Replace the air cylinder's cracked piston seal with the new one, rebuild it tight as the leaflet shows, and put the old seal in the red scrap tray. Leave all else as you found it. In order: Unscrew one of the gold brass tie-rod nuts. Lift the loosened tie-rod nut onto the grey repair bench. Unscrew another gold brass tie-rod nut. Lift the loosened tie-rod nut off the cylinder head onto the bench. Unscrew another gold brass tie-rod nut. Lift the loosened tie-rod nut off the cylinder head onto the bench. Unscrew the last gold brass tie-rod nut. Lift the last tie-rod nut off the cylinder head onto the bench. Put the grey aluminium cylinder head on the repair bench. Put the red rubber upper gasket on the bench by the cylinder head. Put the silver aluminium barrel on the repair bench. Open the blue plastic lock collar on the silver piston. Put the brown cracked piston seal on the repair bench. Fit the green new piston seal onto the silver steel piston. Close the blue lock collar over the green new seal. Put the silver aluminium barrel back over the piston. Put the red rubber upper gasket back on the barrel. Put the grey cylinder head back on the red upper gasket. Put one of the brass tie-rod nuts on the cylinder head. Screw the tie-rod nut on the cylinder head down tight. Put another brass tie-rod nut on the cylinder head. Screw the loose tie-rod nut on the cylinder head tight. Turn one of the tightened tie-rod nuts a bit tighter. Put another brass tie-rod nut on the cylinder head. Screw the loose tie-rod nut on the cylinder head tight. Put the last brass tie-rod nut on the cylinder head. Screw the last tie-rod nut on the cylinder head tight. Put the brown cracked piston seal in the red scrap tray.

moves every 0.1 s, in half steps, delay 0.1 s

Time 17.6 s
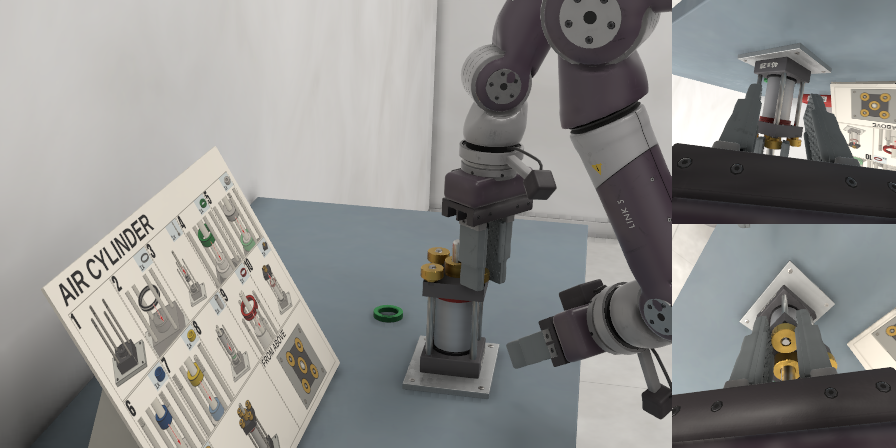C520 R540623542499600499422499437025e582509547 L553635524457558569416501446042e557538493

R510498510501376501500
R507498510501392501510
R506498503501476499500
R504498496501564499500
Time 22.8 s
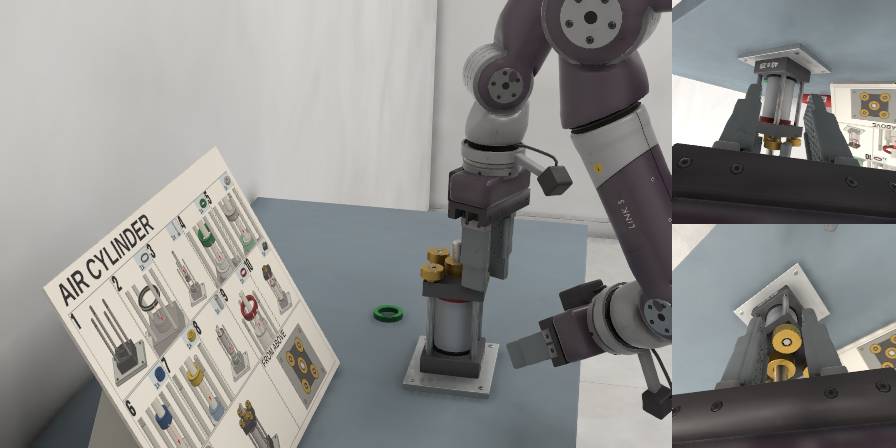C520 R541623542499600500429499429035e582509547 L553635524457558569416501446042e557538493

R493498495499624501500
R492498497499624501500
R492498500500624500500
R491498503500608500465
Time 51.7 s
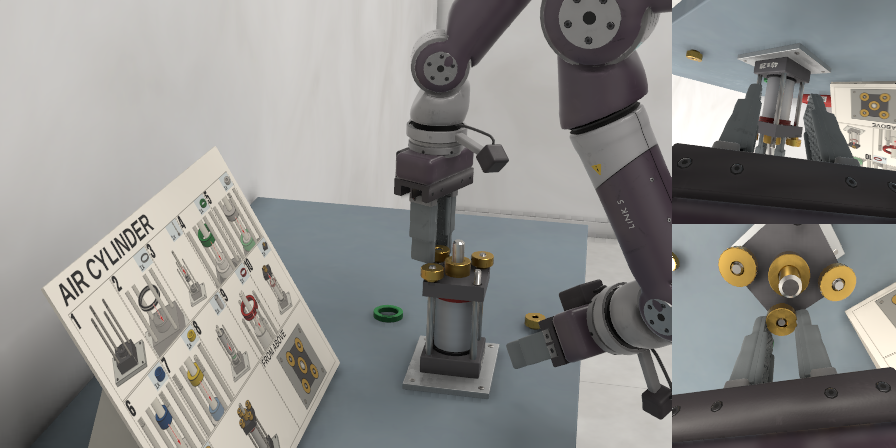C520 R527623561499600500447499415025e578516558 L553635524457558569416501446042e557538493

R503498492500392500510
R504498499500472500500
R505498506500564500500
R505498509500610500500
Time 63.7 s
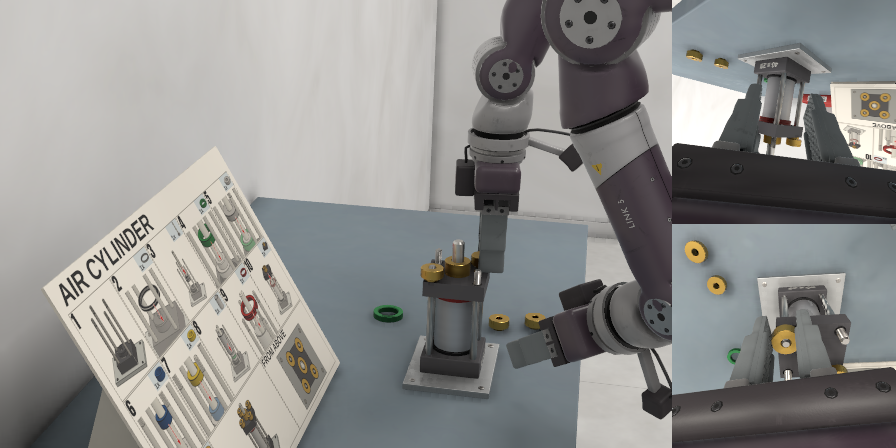C520 R544624556499600499501499400024e583507556 L553635524457558569416501446042e557538493

R498498510501384501500
R497498508501386501500
R495498507501386501500
R494498505501386501500
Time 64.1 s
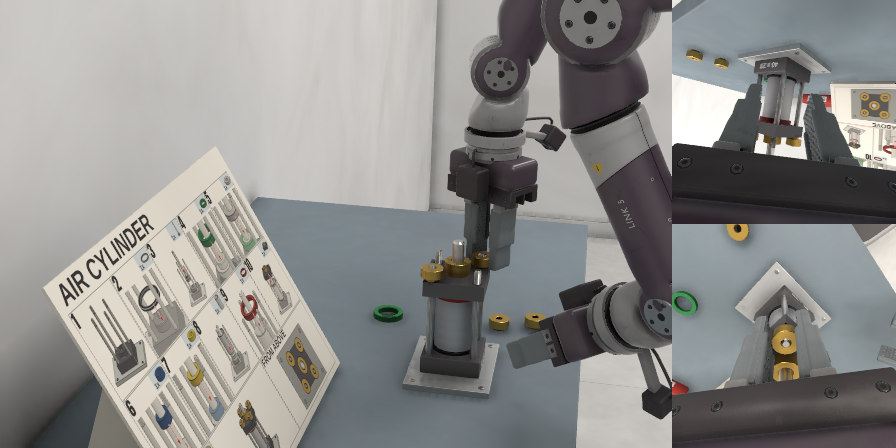C520 R544624558499600499568500427024e582508557 L553635524457558569416501446042e557538493

R493498504500386503500
R494498503500402503510
R500498500501482501500
R507498499501566501500
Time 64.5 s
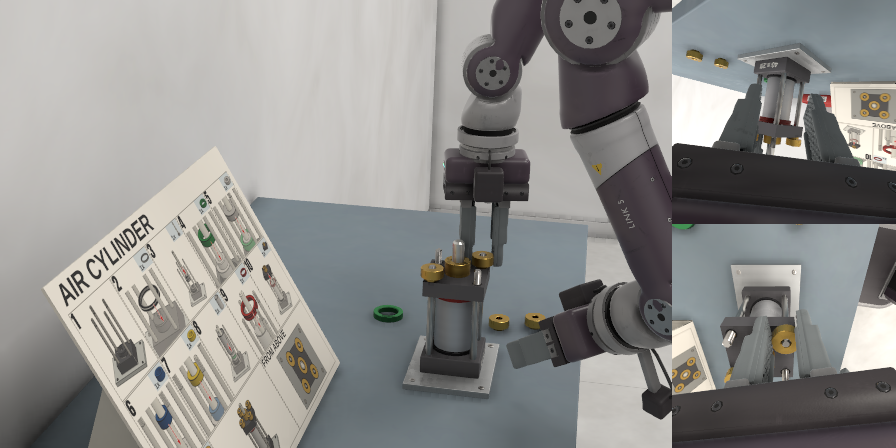C520 R542624559500600499600500496024e582509557 L553635524457558569416501446042e557538493

R511498498501614501500
R511498498500624500500
R510498493500624500500
R507500490500624500500
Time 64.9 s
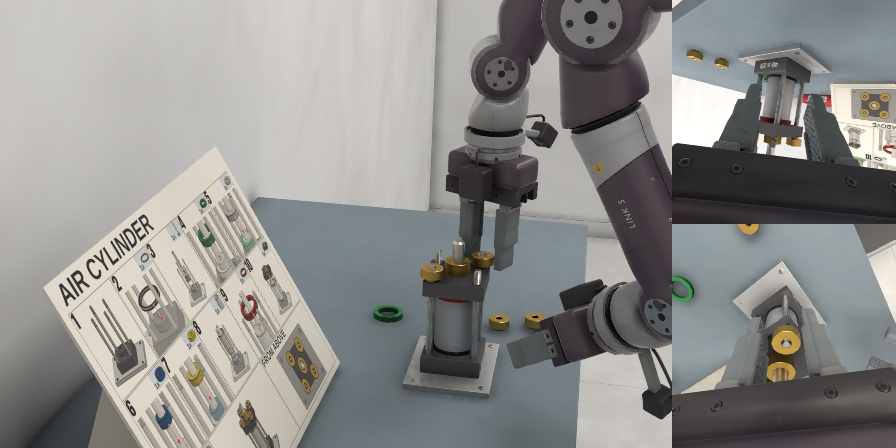C520 R544624558499600500570500429034e583508557 L553635524457558569416501446042e557538493

R506500489499624499500
R505498490499624499500
R502498490499624499500
R500498492500608500466
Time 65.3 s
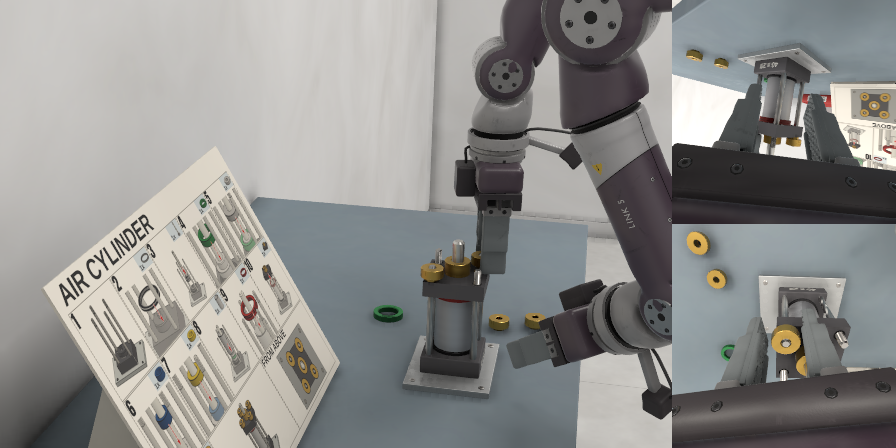C520 R544624556499600500488500401034e583508556 L553635524457558569416501446042e557538493

R501498499500524500500
R504498504500434500500
R504498510499386501500
R502498511500378503500
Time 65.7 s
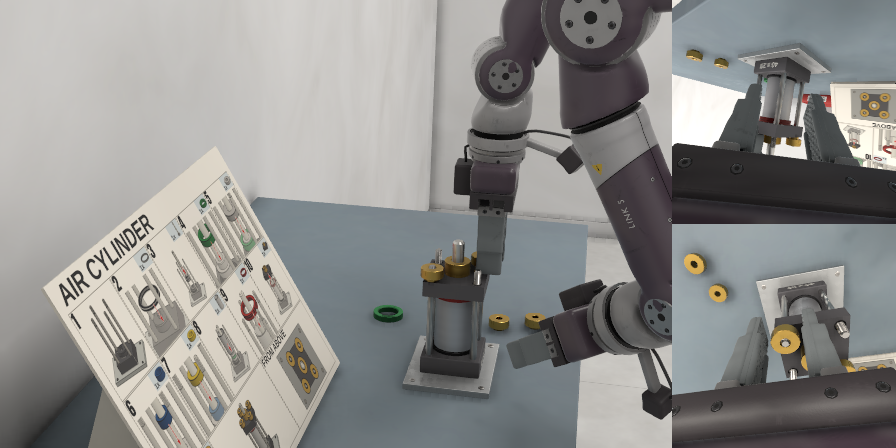C520 R544624556499600500489499401025e583508555 L553635524457558569416501446042e557538493

R500498511501378501500
R497498511501376501500
R494498508501378501500
R493498507501376501500
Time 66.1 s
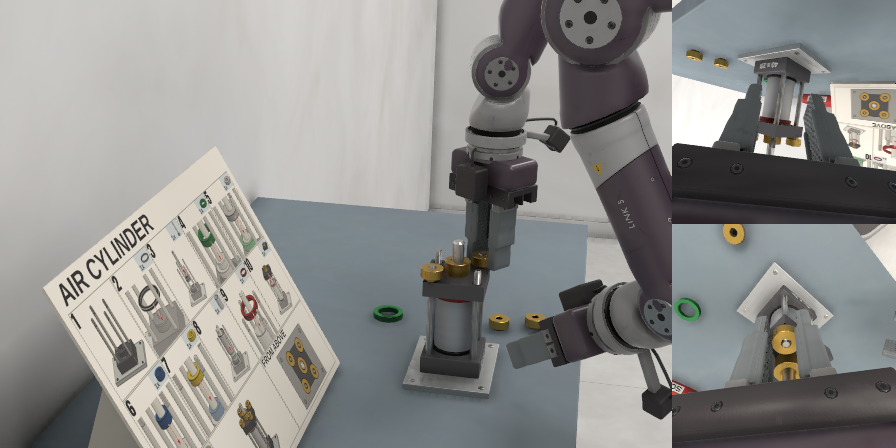C520 R544624558499600499571500429024e583508557 L553635524457558569416501446042e557538493

R493498504501376501500
R491498503501392504510
R499498501500474503500
R508498500501564501500
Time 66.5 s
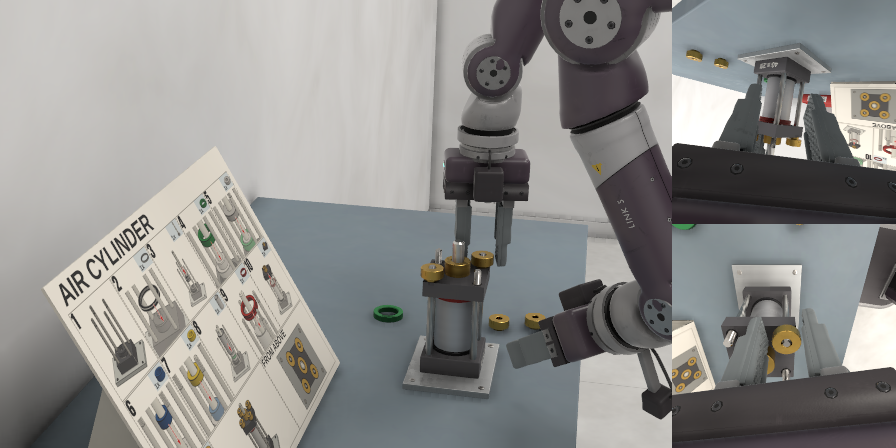C520 R542624559499600499600501496034e582509557 L553635524457558569416501446042e557538493

R513498496500610500500
R512498495500620500500
R510498493499620499500
R507498493499620499500
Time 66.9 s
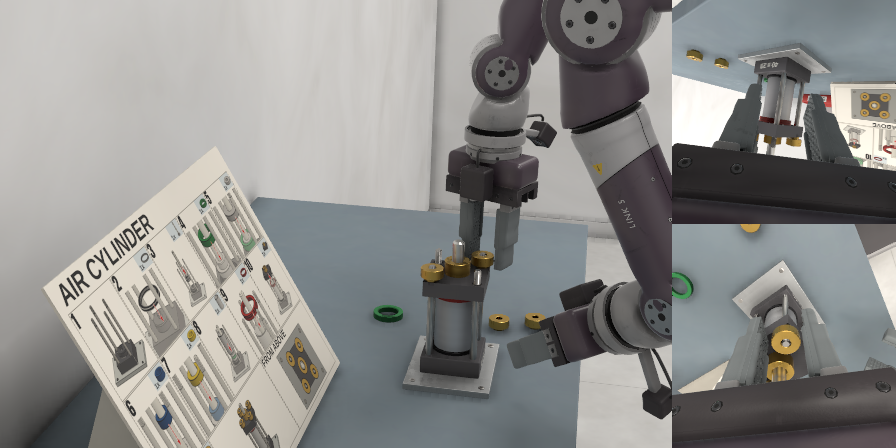C520 R544624558498600499572501431034e583508557 L553635524457558569416501446042e557538493

R506498492499622499500
R505498490499620499500
R503498489499620499500
R500498489501612499500
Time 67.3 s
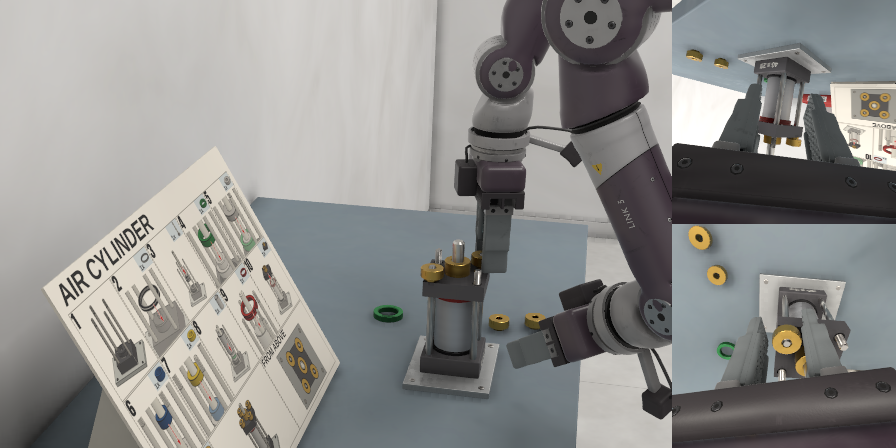C520 R544624556499600499494499400034e583507556 L553635524457558569416501446042e557538493

R500500494501572499500
R501500499500528500500
hold
R503498500
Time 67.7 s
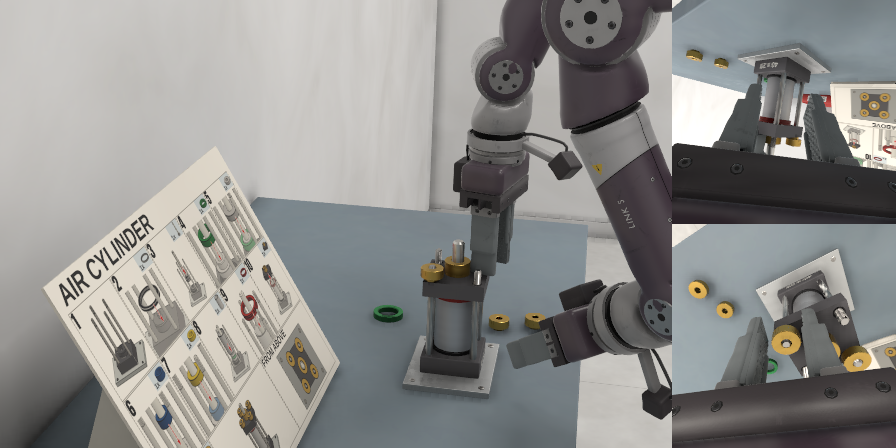C520 R544624555499600500453499412034e583508555 L553635524457558569416501446042e557538493

R501498501500492500466
R501496504500452500500
R501496507500406500500
R501496510500382500500
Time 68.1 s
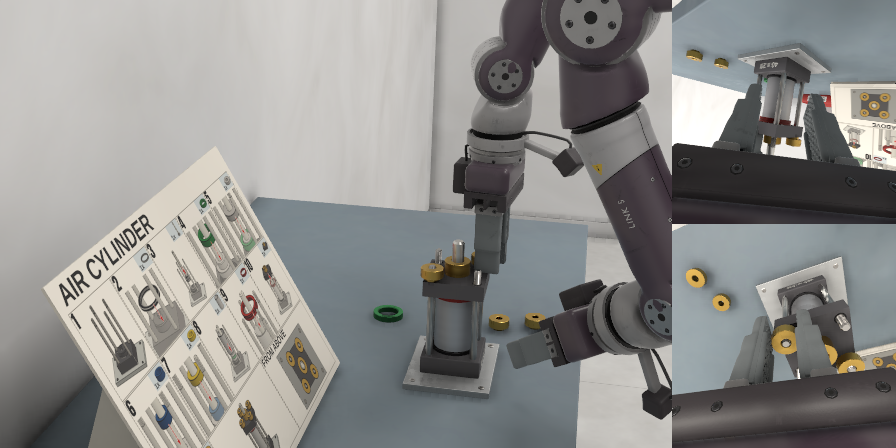C520 R544624556499600500465499406025e583508555 L553635524457558569416501446042e557538493

R500496511500380500500
R498496510499380501500
R495496510499380501500
R494496508500380503500
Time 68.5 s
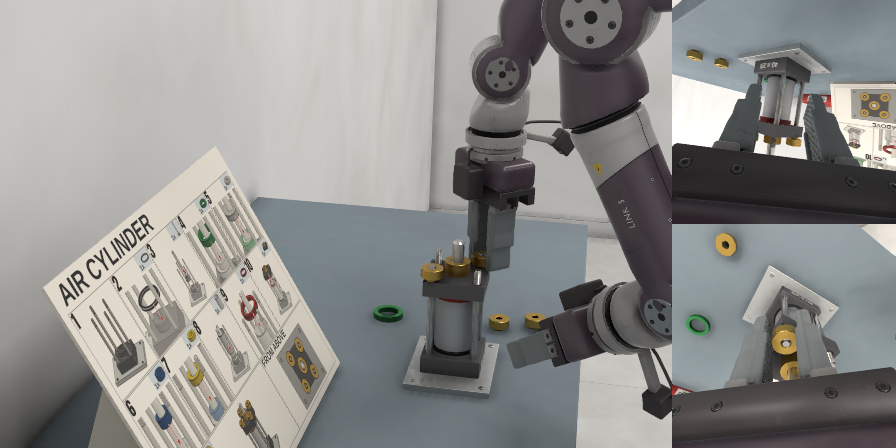C520 R544624558500600499557500418025e583508556 L553635524457558569416501446042e557538493

R493496507501380501500
R491496505501380501500
R491496503500396503510
R499496501500478503500
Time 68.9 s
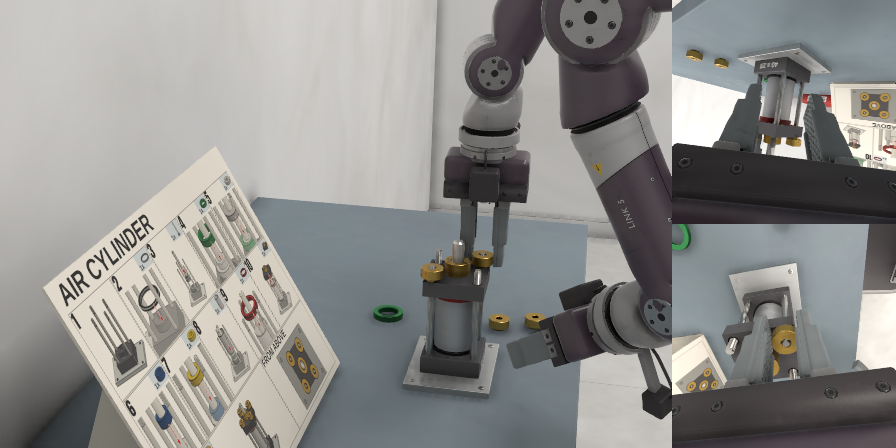C520 R542624559500600499599500489025e582509557 L553635524457558569416501446042e557538493

R506496500501566501500
R511498498501614499500
R512498495500624500500
R512498492500626500500
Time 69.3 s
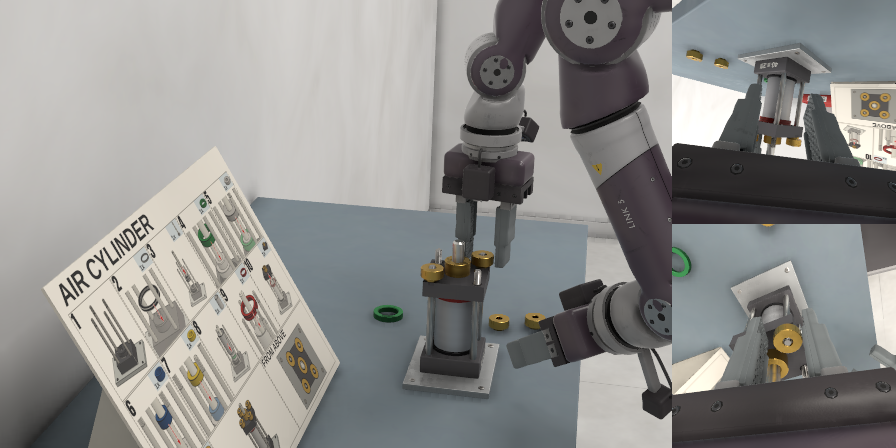C520 R543623559499600500590500457035e583508557 L553635524457558569416501446042e557538493

R509498492499624499500
R506498492499624499500
R505498490501624499500
R503500489501624499500
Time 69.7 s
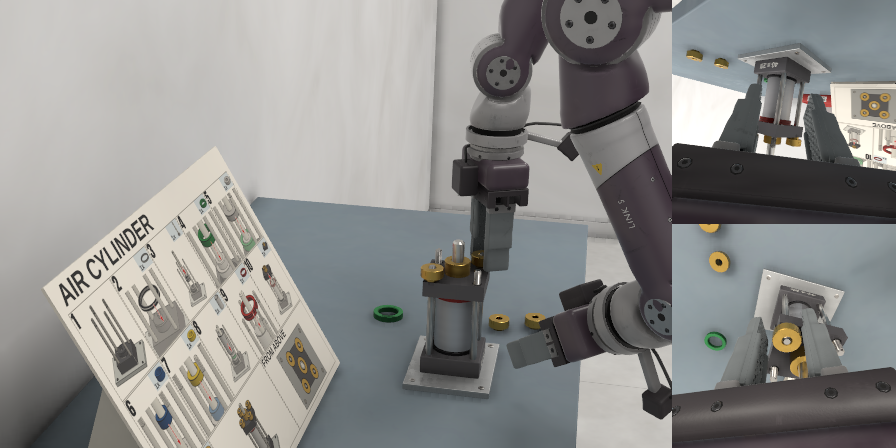C520 R544623557499600499511500401035e583508556 L553635524457558569416501446042e557538493

R500498492500608500465
R500498497499526501500
R503498506499434501500
R504498510499386501500
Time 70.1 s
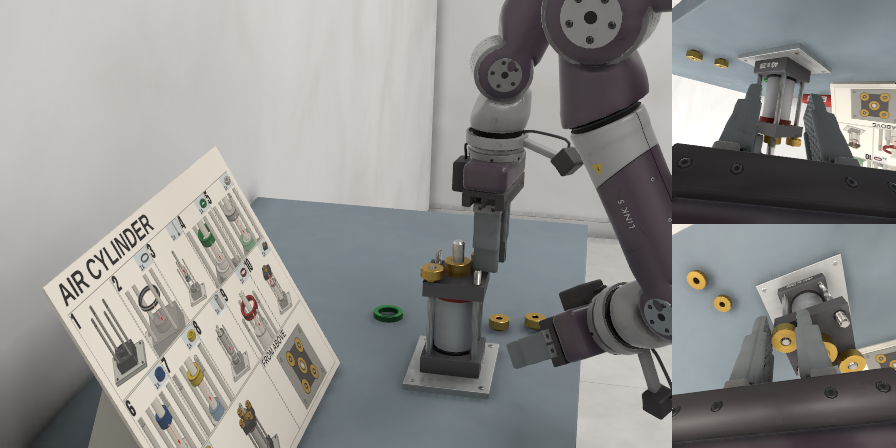C520 R544623556499600500462500408025e583508555 L553635524457558569416501446042e557538493

R501498510500376500500
R500498511500374500500
R497498511499374501500
R495498510499374501500
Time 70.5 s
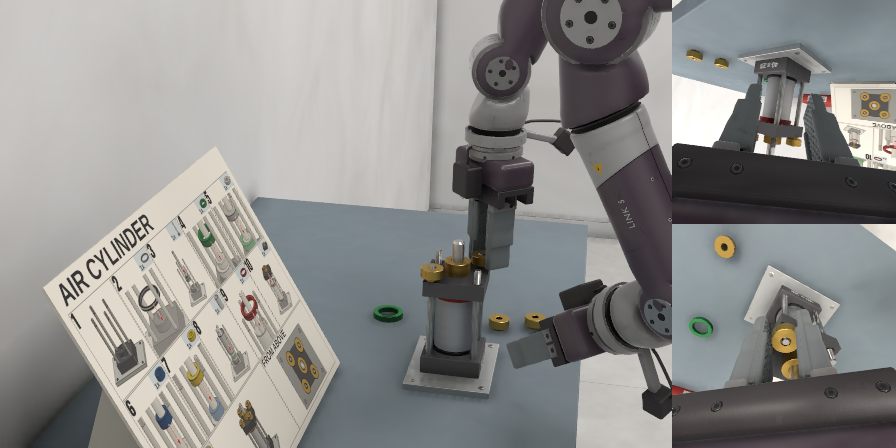C520 R544623558500600500554500416025e583508556 L553635524457558569416501446042e557538493

R493498507501376501500
R491498505501376501500
R493498504500392503510
R497498503500474503500
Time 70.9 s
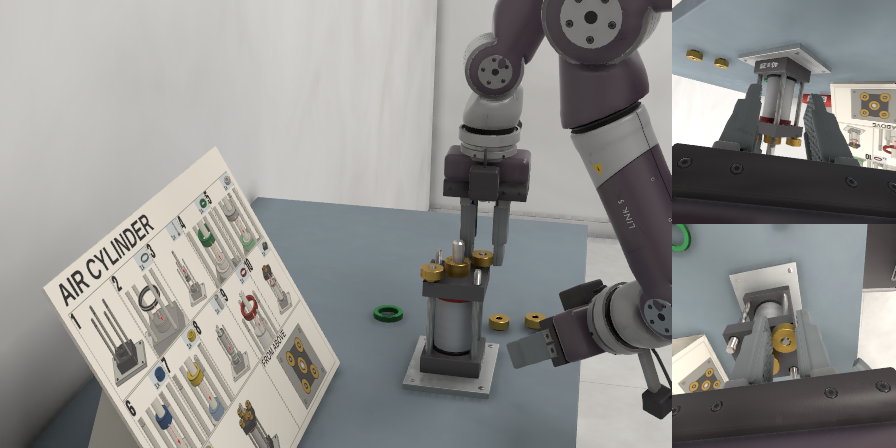C520 R542623559500600499599500488025e582509557 L553635524457558569416501446042e557538493

R506498500500566500500
R511498498501614499500
R513498496501624499500
R510498493500626500500
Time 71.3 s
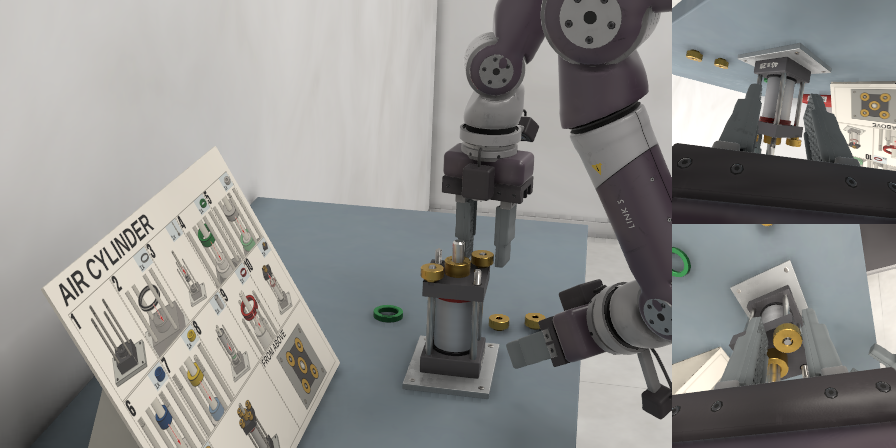C520 R543623559500600500585500447035e583508557 L553635524457558569416501446042e557538493

R509498492500626500500
R507500490500622500500
R505500490500622500500
R502498490499624499500
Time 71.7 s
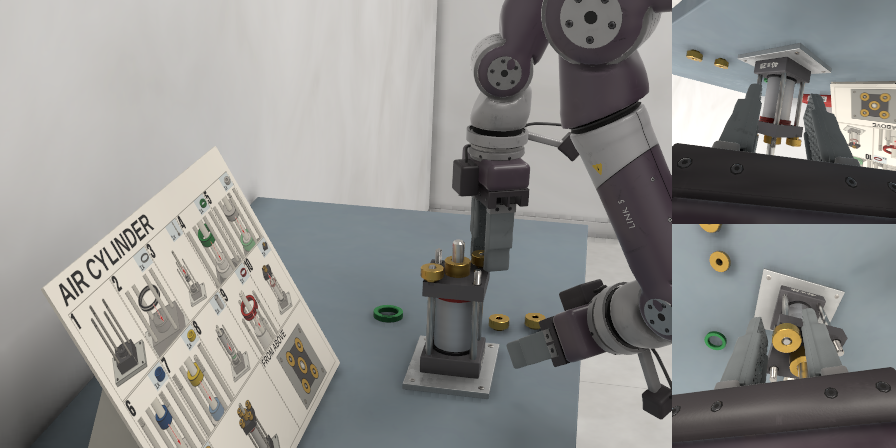C520 R544623557499600500511500401035e583508556 L553635524457558569416501446042e557538493

R500498492499606499465
R503498497500524500500
R504498504500436500500
R504498510500386500500
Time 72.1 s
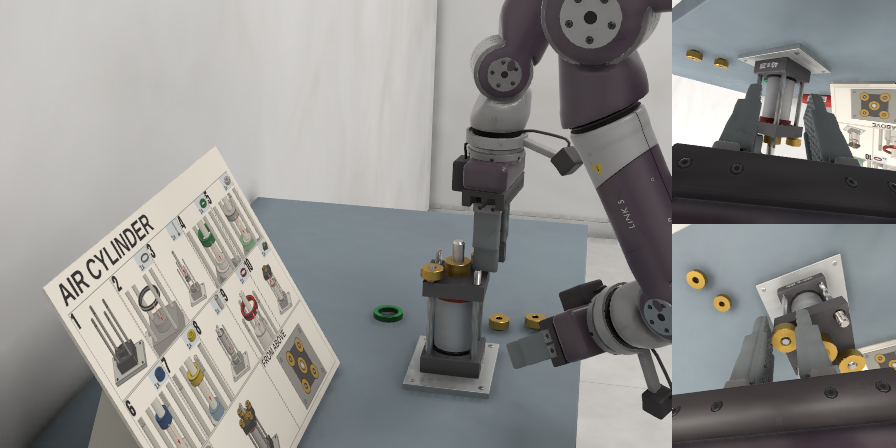C520 R544623556499600500462499408025e583508555 L553635524457558569416501446042e557538493

R502498511500376500500
R500498511499376501500
R497498511499376501500
R495498510500374503500
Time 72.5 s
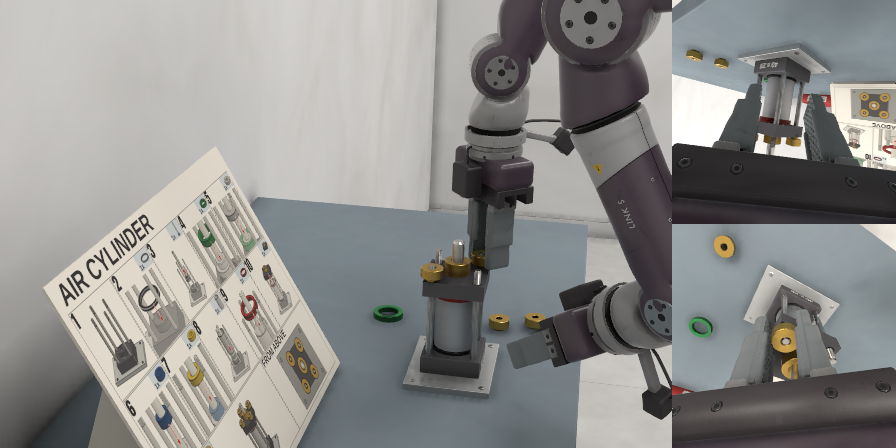C520 R544623558500600499553499415024e583508556 L553635524457558569416501446042e557538493

R494498508501374501500
R493498507501376501500
R491498505501394501510
R498498504501472501500
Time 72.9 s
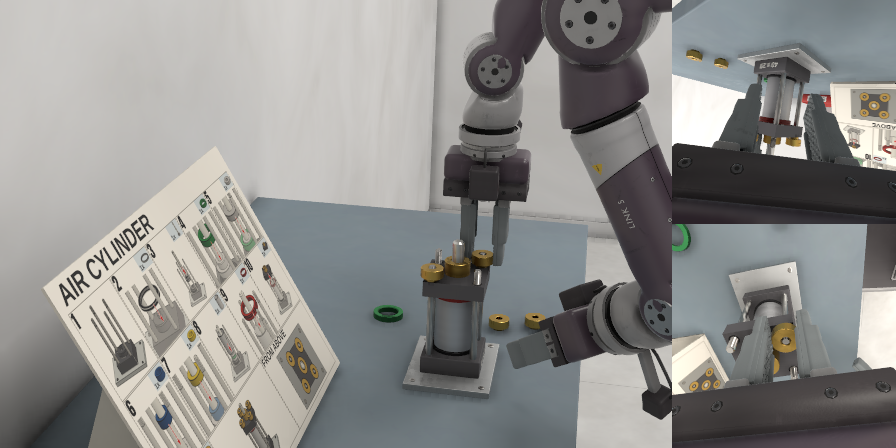C520 R542623559500600499599500488024e583509557 L553635524457558569416501446042e557538493

R506498503501562501500
R511498498500610500500
R512498495500622500500
R510498493500620500500
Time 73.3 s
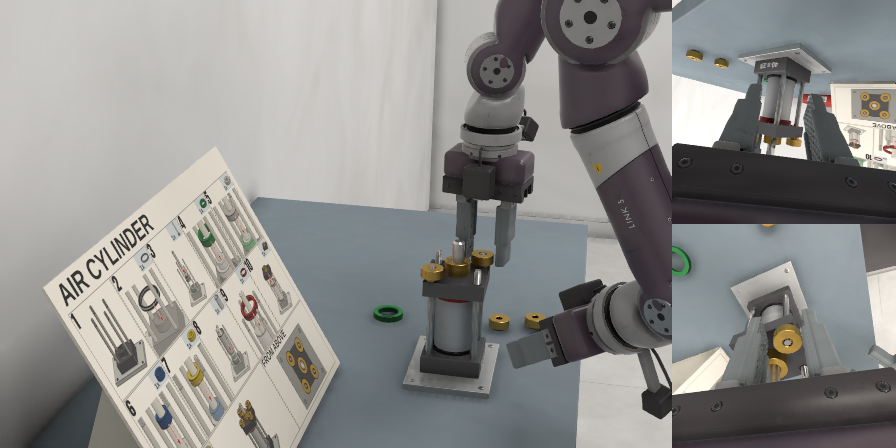C520 R543623559500600500591500458034e583508557 L553635524457558569416501446042e557538493

R509498492500620500500
R506498489500618500500
R505498490499620499500
R502498490499620499500
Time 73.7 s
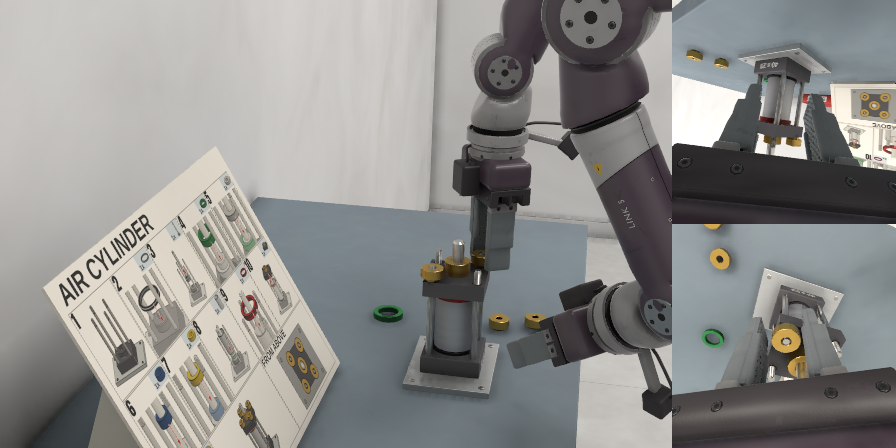C520 R544623557499600500517500401034e583507556 L553635524457558569416501446042e557538493

R500500492501612499500
R500500494501572499500
hold
R501498499499504501500
